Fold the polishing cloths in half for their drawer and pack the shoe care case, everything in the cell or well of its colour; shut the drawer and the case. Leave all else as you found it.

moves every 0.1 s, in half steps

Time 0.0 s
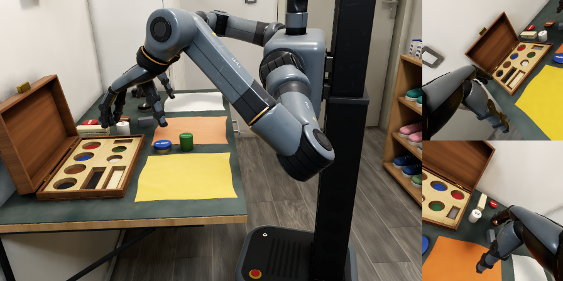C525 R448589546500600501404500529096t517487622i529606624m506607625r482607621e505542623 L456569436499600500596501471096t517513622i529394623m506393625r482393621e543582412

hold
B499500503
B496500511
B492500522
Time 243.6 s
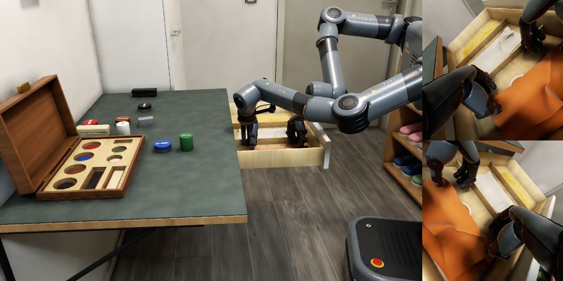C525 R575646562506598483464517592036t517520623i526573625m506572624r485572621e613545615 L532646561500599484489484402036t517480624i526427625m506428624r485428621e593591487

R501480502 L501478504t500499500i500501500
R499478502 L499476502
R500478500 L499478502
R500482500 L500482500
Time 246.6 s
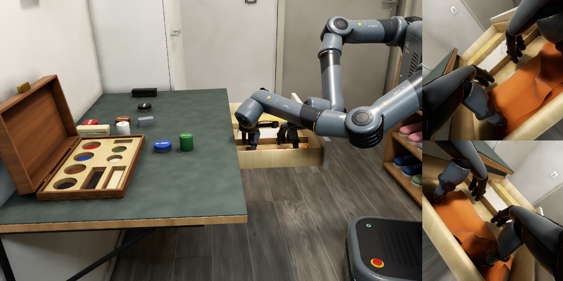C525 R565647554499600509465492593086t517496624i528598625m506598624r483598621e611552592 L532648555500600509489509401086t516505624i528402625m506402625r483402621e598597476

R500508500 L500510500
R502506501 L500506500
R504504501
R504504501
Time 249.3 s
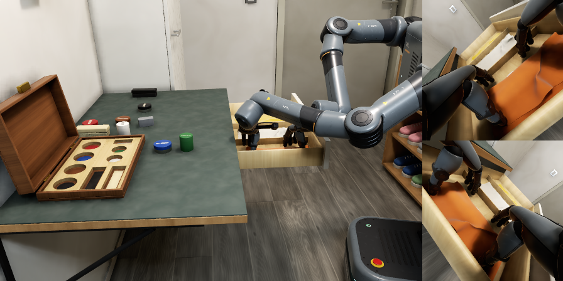C525 R571649554499600508465492593086t517496624i528598625m506598624r483598621e611552594 L532649555500600509489509401086t517504624i528402625m506402625r483402621e598597477

R508500502
R508502502e500494492 Lt500498500
R508500500t499500500e500494492
R511500499
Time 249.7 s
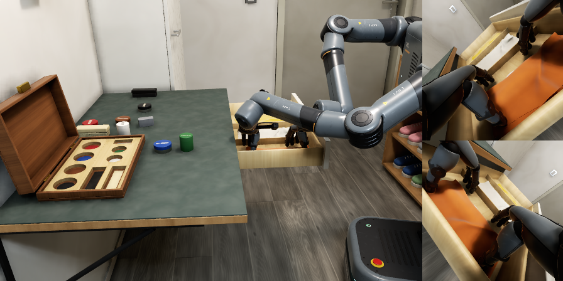C525 R573649554499600508465492593086t517496624i528598625m506598624r483598621e611550593 L532649555500600509489509401086t517504624i528402625m506402625r483402621e598598477

hold
R504500501
Lt501499500
hold
hold
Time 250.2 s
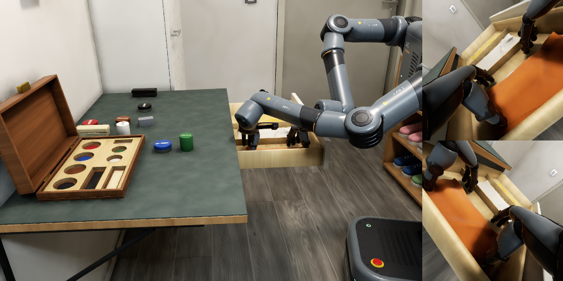C525 R574649554499600508465492593086t517496624i528598625m506598624r483598621e611550594 L532649555500600509489509401086t517505623i528402625m506402625r483402621e598598477

hold
R500492500 L500492500
R502480501 L500480500t500498500
R501464504498498499500 L499466502498498499500t500499500
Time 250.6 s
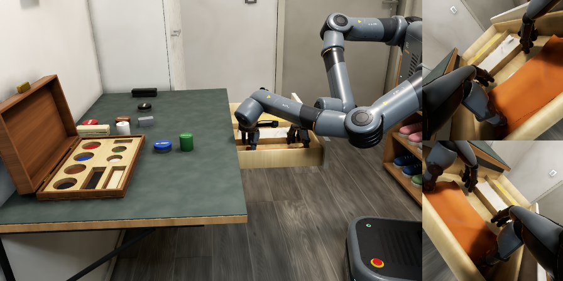C525 R574646554499600508465492593086t516496624i528598625m506598624r483598621e611549594 L532646555500600509489509401084t517503624i528402625m506402625r483402621e598597476

R504452509497496497500 L501454502496496499500t499501500
R505446522495490497500 L505450505490492499500
R506446531491484495500 L506454508484488500500
R507444535489482495500 L508454510484486500500
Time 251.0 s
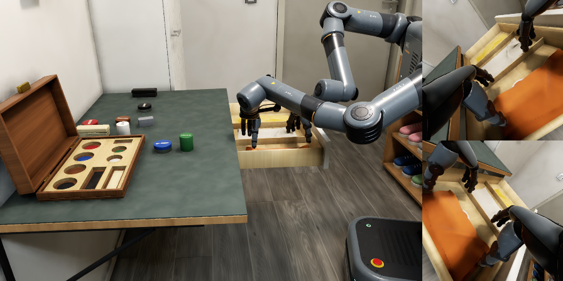C525 R575634559501600503456498590086t516496624i528598625m506598624r483598621e613539604 L533636556500600500496500400086t517505624i528402625m506402625r483402621e596593475

R509446537491484495500e524446564 L510452511484486500500
R508448533491484495500 L508454508484486500500
R507452529491486495500 L506460508485488500500
R504460524493488496500 L506466508488490499500
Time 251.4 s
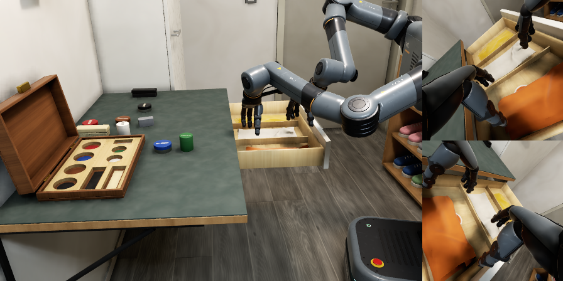C525 R577624565504600496447505585086t516496624i528598625m506598624r483598621e619529618 L534627557500599489505489401086t517505624i528402625m506402625r483402621e594588476

R503470519495490497500 L505474505490492499500
R503480513497494497500 L503482503494496500500
R502488507 L501488502496498499500
R501494502498498499500
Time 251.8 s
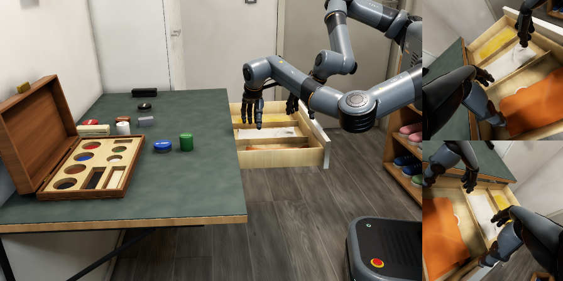C525 R578619568506600494443509582086t516496624i528598625m506598624r483598621e622526624 L535623558502599484510484402086t517505624i528402625m506402625r483402621e592586477

hold
hold
hold
hold
Re494524513
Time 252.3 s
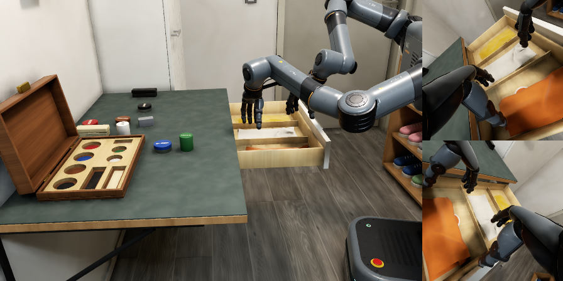C525 R578619568506600493442509581086t516496624i528598625m506598624r483598621e622526625 L535623558502599484510484402086t517505624i528402625m506402625r483402621e592586477

Re492552531
R499502502e491566533
Re492570529
Re495570526
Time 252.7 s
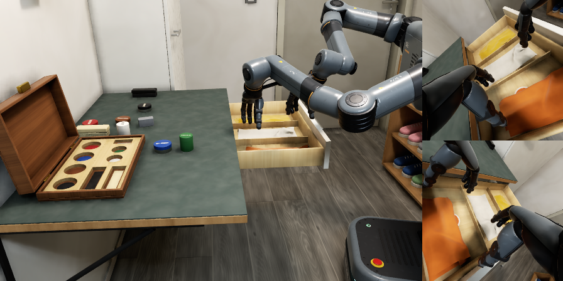C525 R578619568506600493442509581086t516496624i528598625m506598624r483598621e621539632 L535623558502599484510484402086t517505624i528402625m506402625r483402621e592586477

Re497572520
Rt500501500m500499500e500570516 Lt500499500i500501500r500501500
R504500509t500505500i500496500m500495500r500496500 L502492499t500495500i500505500m500504500r500505500e498490493
R508500525502500501500 L507480496e498488491
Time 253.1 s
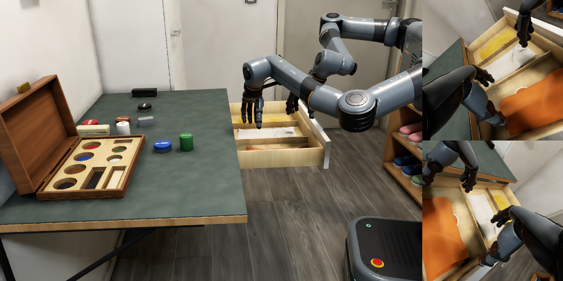C525 R578619570506600493442509581081t517498624i528596625m506595624r483596621e621552636 L535621558502599484510484402081t517502624i528405625m506404625r483405621e592585477

R511498544t500505500m500495500 L512464495t500495500i500505500m500504500r500505500e499486489
R514500564t500505500i500497500m500495500r500496500 L519452493t500499500i500501500m500500499e500488485
R516502579502500501500t500505500i500497500m500495500r500496500 L521442485500494500500t500492501i500505501m500502500r500502500e502486476
R518502588t500505500i500497500m500495500r500496500 L523440475501486502500t500499500i500501500m500503500e508488463
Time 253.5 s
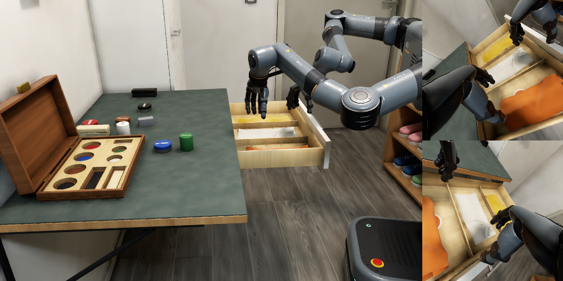C525 R580619583505600494442508581071t517503624i528592625m506590624r483592621e628550647 L539612556502599484511484402075t517498624i528408625m506406624r483408621e592582473

R520500590502500501500t500505500i500497500m500495500r500496500 L521446466503480503500t500494500i500503500m500502500e512488456
R523498591t500504500i500497500m500495500r500496500 L519458461504476501500t500503499i500498499
R526502590503498503500t500504500i500497500m500495500r500496500 L515466460504474501500t500502500i500499500m500501500
R528506588503496503500t500504500i500497500m500495500r500496500 L512472462504474501500t500503500
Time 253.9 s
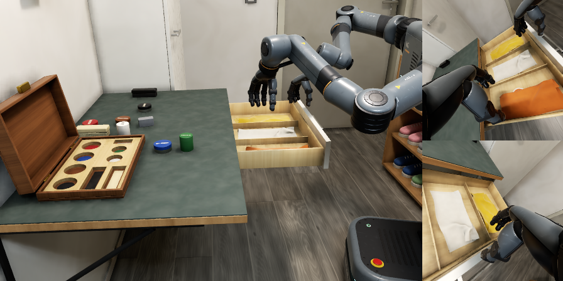C525 R586619605504600496441505581061t517509624i527588625m506583624r484587621e645548661 L543601547502599488531488406072t517497624i528409625m506408625r483409621e596580462

R526504567502496501500t500504500i500497500m500495500r500496500 L510480472504482501500
R516500540t500504500i500497500m500495500r500495500 L507488483502490501500
R510500523t500504500i500496500m500495500r500495500 L503494488500492500500
R509500521502498501500t500504500i500496500m500495500r500495500 L501496490500494500500
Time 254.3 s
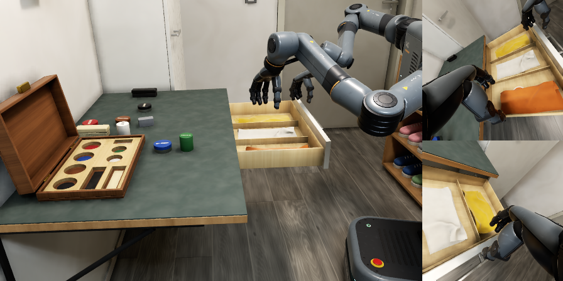C525 R590619614503600497440505580051t517514624i527584625m506577624r484581621e656547667 L545599543502599489540489409072t517498624i528409625m506409625r483409621e599580457

R509500521t500504500i500496500m500495500r500495500e527522514 L503494490502494501500
R511500522500498500500t500504500i500496500m500495500r500495500e535546517 L505494491502494501500
R509500519500496500500i500496500m500495500r500495500e539568519 L504494493500494500500
R509500519t500504500i500495500m500495500r500494500e540588515 L502494492500494500500e500500500
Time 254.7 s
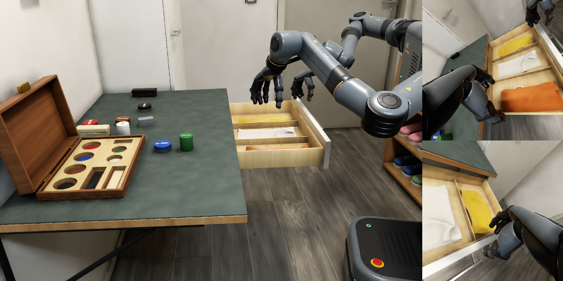C525 R592619619503600497437504578041t517518624i527579625m506571624r485575621e664555670 L545597541502600490544490411072t517498624i528409625m506409625r483409621e600580455

R511502528502498501500t500504500i500495500m500495500r501494500e549602509 L503492488502492501500e507496487
R516502533t500504500i499494500m500495500r501494500e557602503 L506490485502490501500
R519504536501498502500t500504500i499494500m500495500r501494500e563592496 L507488483502490501500
R519504538501496502500t500504500i499494500m500495500r501494500e563582490 L507488483502490501500
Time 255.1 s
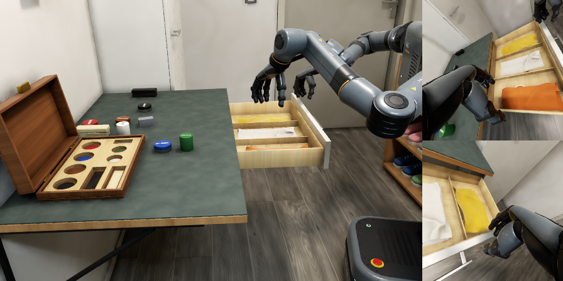C525 R595620626502600498436503577030t517522624i526572625m506565624r486568621e676576671 L546595538502600492551492414072t517498624i528409625m506409625r483409621e602579452

R520504541502496501500t500504500i499494500m500495500r501494500e562576483 L507488483501488502500
R527504555502494501500t500505500i499494500m500495500r501494500e579580474 L508484477503482503500
R536506574503492503500t500505500i499493500m500495500r501494499e600572467 L511478468504478501500
R542514584505490503500t500505500i499493500m500495500r501494499e608542469 L514474464504476501500
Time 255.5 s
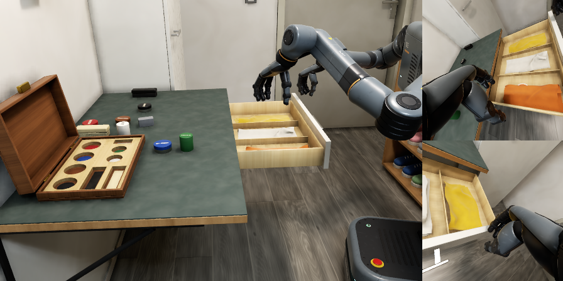C525 R602621640501600499432502573018t517527624i525565625m506559625r486560621e694593666 L548591532502600495563495422072t517498624i528409625m506409625r483409621e606578447

R536522582507490504500t500505500i499493500m500495500r501494500e601506477 L516474465503474503500
R523546562510490509500t500505500i499493500m500495500 L514474464503474503500
R510572540515490514500t500505500i499493499m500495500r500495500 L512476464504476501500
R499572518516490517500t500505500i499493499m500496500r500495500 L511478468504478501500
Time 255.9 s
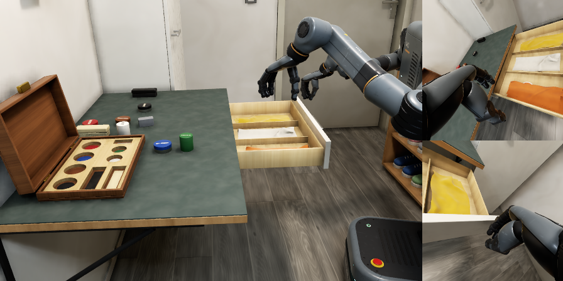C525 R606632653494600507427490567005t517533624i524556625m506553625r487554621e713594661 L551586525500600499576499436072t517498624i528409625m506409625r483409621e612575440

R492558506514490516500t500505500i499494500m500497500 L510480472503480503500
R490536499511490513500t500506500i500496500r500498500 L508486479502484501500
R492518498506492508500t500506500 L506492487500490500500
Rt500506500 L502496494500496500500
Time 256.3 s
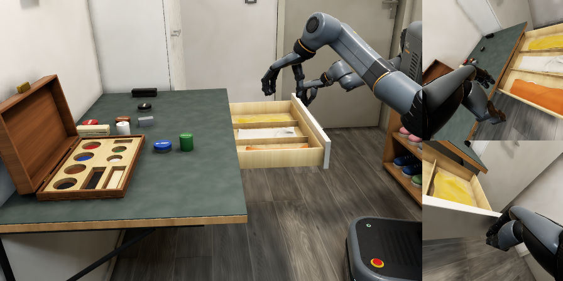C525 R604639653485598514424480561000t517539624i524552625m506551625r487551621e717596658 L553583521499600500583501444072t517498624i528409625m506409625r483409621e615573436

R498502499t500506498i500496499m500498499 L501500498
R500500500499500502500t501512495i499492497m500497498
R501500498t502514494i499490496m500496498
Rt504525488i499485492m500493496
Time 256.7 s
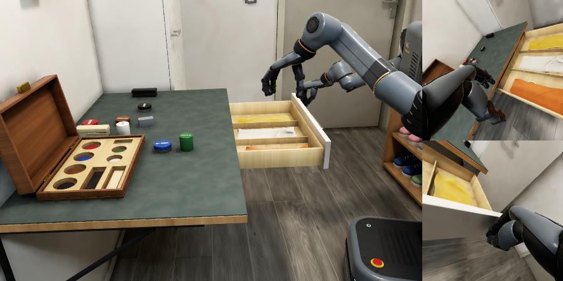C525 R603639653484598513424479561000t516542623i524551625m506550624r487551621e718596657 L553583521499600500583501444072t517498624i528409625m506409625r483409621e616573436

Rt504525488i499485492
Ri499485493
R498500501t504523489
hold
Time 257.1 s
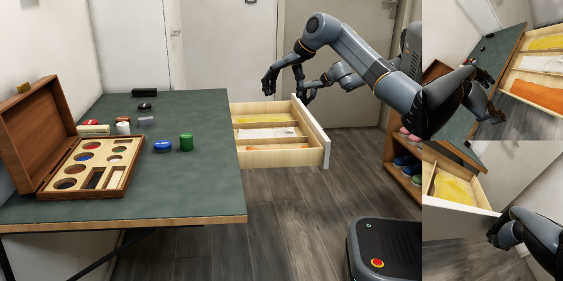C525 R603639653484598513424479561000t516544622i524551625m506550624r487551621e718596658 L553583521499600500583501444072t517498624i528409625m506409625r483409621e616573436

hold
hold
R490500497501498502500
R478500496505496505500e484506504
R462500494506494510500e476512504
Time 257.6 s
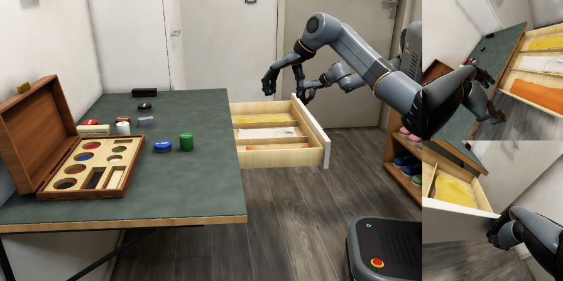C525 R601639653482597515423477560000t516544622i524551625m506550624r487551621e716597658 L553583521499600500583501444072t517498624i528409625m506409625r483409621e616573436

R448502492507490512500
R435504487510486515500
R427506485512486518500 L499502498
R426506484509486519500
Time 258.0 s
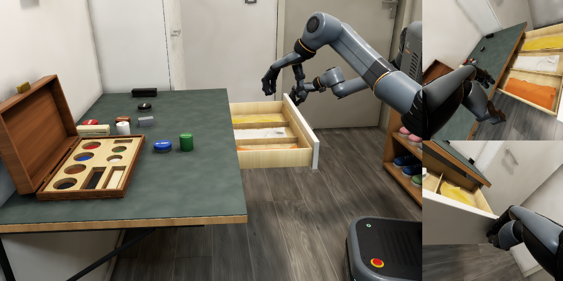C525 R590640652472594519422466553000t516544622i524551624m506550624r487551621e709603657 L553583521499600500583501444072t517498624i528409625m506409625r483409621e616573436

R425504486509484519500e457530491 L499500498
R427504487512484518500e455526492
R426504489512486518500e454528486
R426506489510486517500e455528482
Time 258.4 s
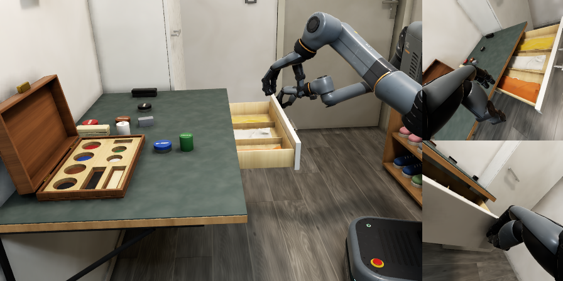C525 R572641649455586523424449540000t516544622i524551624m506549624r487551621e699610654 L553583520499600500583501444072t517498624i528409625m506409625r483409621e616573436

R426506489508486517500e453528481
R428504489508486517500e452528479 L499502502
R427502487508488517500e450526476
R427502487506488516500
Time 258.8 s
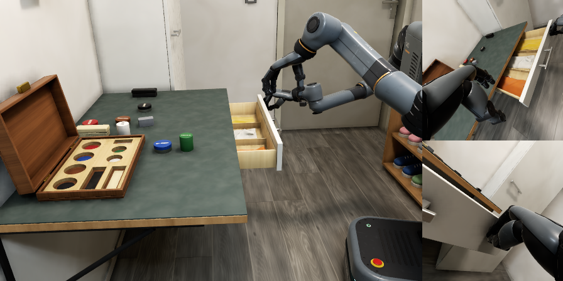C525 R556641647443578523427438529000t515544622i524550624m506550624r487551621e689616649 L553583521499600500583501444072t517498624i528409625m506409625r483409621e616573436

R425502486505488514500 L498500499
R426502489503490513500
R426502489503490513500
R428502489503490511500e438510467
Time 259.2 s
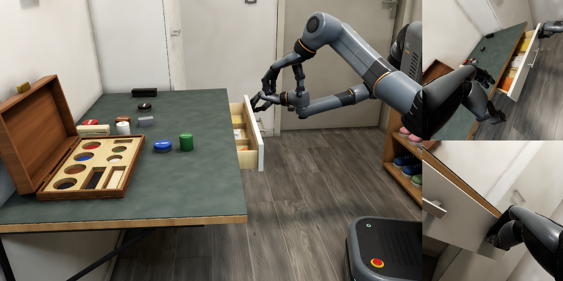C525 R540642644433571521432430521000t515544622i524550624m506550624r487551621e676620642 L553583521499600500583501444072t517498624i528409625m506409625r483409621e615573436

R430502490503490511500e439504473
R438502492502492509500
R446504494500494506500
R453504496501496504500
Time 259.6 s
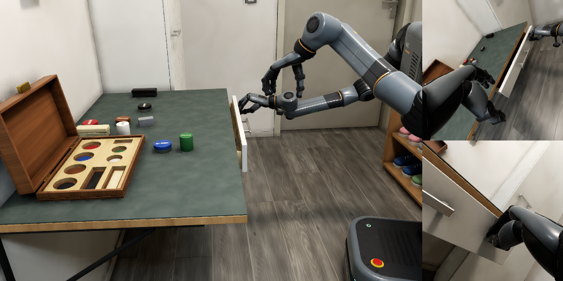C525 R526642642428567518435425516000t515544622i524549624m506550624r487551621e664620638 L553583521499600500583501444072t517498624i528409625m506409625r483409621e615573436

R459502497501496504500
R468502498
R473500501499498502500
R481500501499498502500
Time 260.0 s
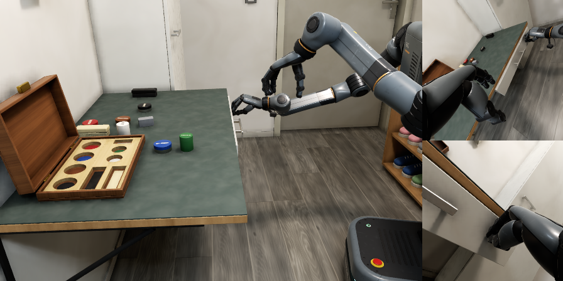C525 R519643641426565516436424514000t515544622i524549624m506550624r487551621e656615640 L553583521499600500583501444072t517498624i528409625m506409625r483409621e615573436

R487498501
hold
R498498501
hold
hold
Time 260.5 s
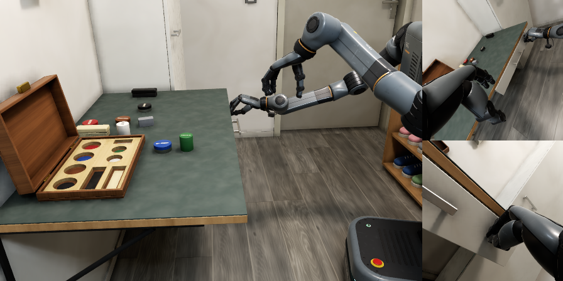C525 R518643641426565516437424513000t515544622i524549624m506550624r487551621e654613640 L553583521499600500583501444072t517498624i528409625m506409625r483409621e615573436

R496498501
R494498500
R494498500
R494498500
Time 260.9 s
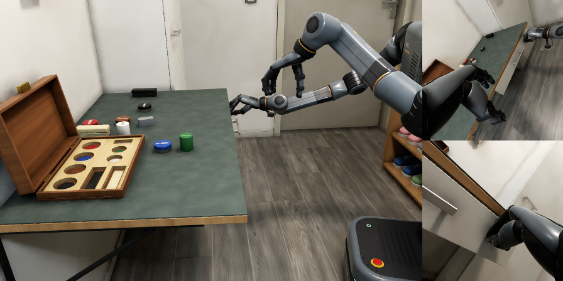C525 R517643641426565516437424513000t515544622i524549624m506550624r487551621e654613640 L553583521499600500583501444072t517498624i528409625m506409625r483409621e615573436

R494498500
hold
hold
R510494503
R526490503499502498500
